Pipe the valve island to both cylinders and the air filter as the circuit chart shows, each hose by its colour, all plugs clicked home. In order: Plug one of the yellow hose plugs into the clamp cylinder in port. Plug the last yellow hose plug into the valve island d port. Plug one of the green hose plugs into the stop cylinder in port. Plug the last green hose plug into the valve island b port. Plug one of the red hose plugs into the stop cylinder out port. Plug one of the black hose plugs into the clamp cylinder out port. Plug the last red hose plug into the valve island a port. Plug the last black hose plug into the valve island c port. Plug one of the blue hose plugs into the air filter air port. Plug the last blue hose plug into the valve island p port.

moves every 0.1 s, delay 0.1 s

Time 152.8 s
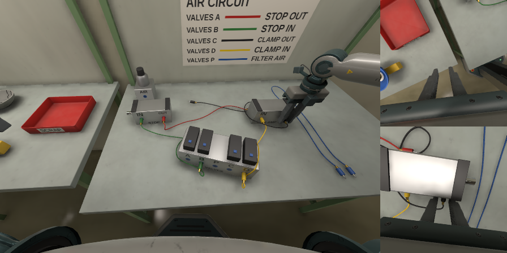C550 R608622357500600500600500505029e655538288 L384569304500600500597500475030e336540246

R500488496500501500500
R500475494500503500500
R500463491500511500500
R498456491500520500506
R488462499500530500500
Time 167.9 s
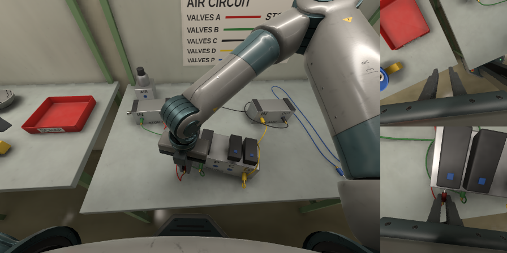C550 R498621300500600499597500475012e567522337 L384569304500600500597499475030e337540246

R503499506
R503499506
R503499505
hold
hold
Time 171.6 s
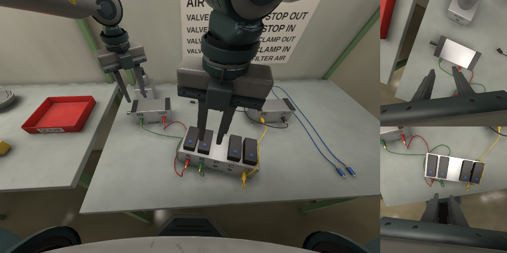C551 R519569297499600500597501475029e605494314 L456588359499600499574502567049e393498314

R566499501e570526470 L566516547502475499500
R566500501e569529466 L565516547502475499500
R566500501e566532462 L564516547502475499500
R566501501e563535458 L559515543501477500500
R566500501e559537454 L551513538501480500500
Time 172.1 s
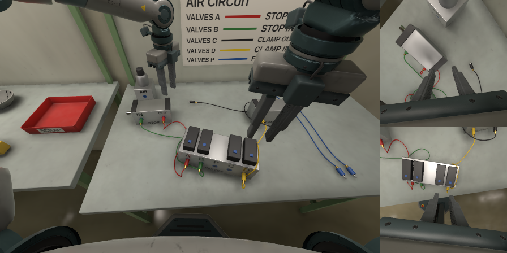C551 R545568298499600500597501475029e630503302 L481595378500600499547501588049e418502327

R566500501e555538450 L539509529501485500500
R565499501e549538448 L527506520502489499500
R564499501e543538447 L514502511
R564499501e537538447 L505500504
R565500502
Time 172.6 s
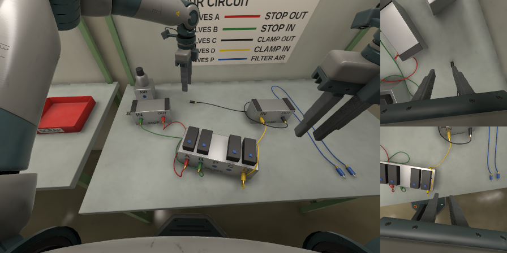C551 R576569300499600499597501475029e657523275 L498600390500600500526501597049e438509333

R565500502
R566500502
R563500502
R549500501
R534499501
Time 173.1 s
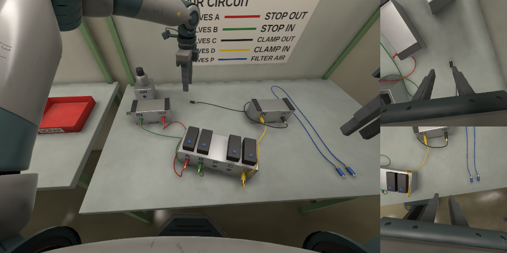C551 R602569301499600499597501475029e665536257 L498600391500600500526500597049e438509334

R522499501
R517499501
R517499500e502501486
R517499500e502499485
R517499500501500499500e501497485
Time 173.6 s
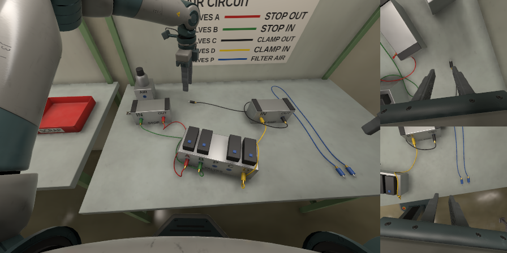C551 R614569301500600499597500475029e668540248 L498600391500600500526500597049e438509334

R516499500e501499488
R513499500e501499489
R512499499e500499492
R510498499e501499491
R506498499
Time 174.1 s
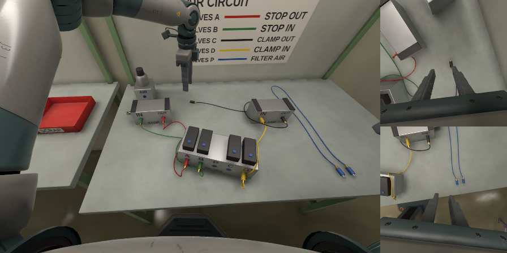C550 R620569302500600500597500475029e668540244 L498600391500600500526500597049e438509334

L499499499
hold
hold
hold
hold
hold
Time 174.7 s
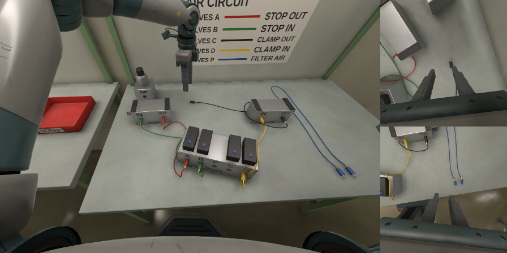C551 R622569302500600500597500475029e668540242 L498600391500600500526500597049e438510334

R498498499 L497499499
R497498499
L497499500
hold
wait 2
L503508502
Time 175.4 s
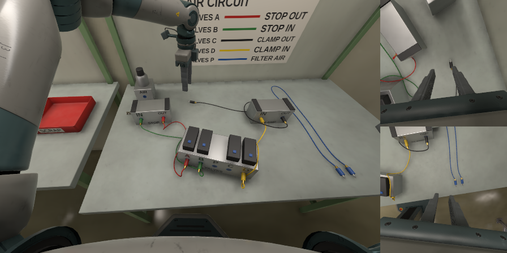C551 R622569302500600500597500475029e668540243 L497600391500600500526500597049e437510334

L508519506
L513531511
L516537514
L514534513
L511526509
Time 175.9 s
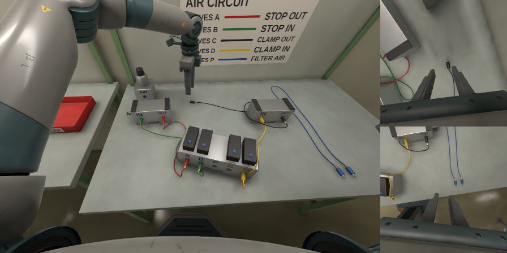C551 R622569302500600500597500475029e668540243 L501609395500600500526500597049e443517337

L506514505
hold
hold
hold
L499508499500499500481
